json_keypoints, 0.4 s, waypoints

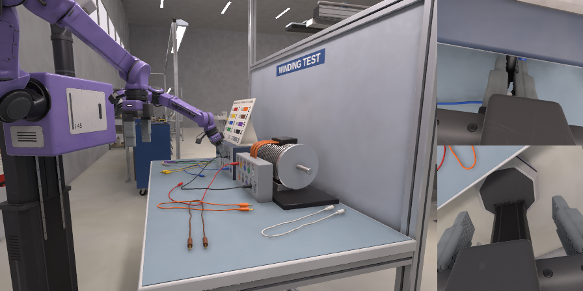R 351 -77 259, 0 0 -100, 0 -100 0, 94. L 547 480 117, 42 17 -89, 38 -92 0, 11. Base. Camera 709 -796 351, -14 98 -14, 99 14 -1
{"right": {"points": [350.8, -77.3, 378.5, 350.7, -20.2, 258.5, 350.8, -134.2, 258.5]}, "left": {"points": [496.0, 459.1, 223.7, 552.5, 465.5, 116.9, 540.5, 494.4, 116.9]}, "base": [0.0, 0.0, 0.000]}

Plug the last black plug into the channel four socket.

{"right": {"points": [350.2, -77.6, 378.7, 350.2, -20.5, 258.7, 350.3, -134.5, 258.6]}, "left": {"points": [493.3, 458.1, 223.5, 552.6, 457.5, 116.7, 534.9, 500.3, 116.6]}, "base": [-0.3, 0.0, 0.001]}
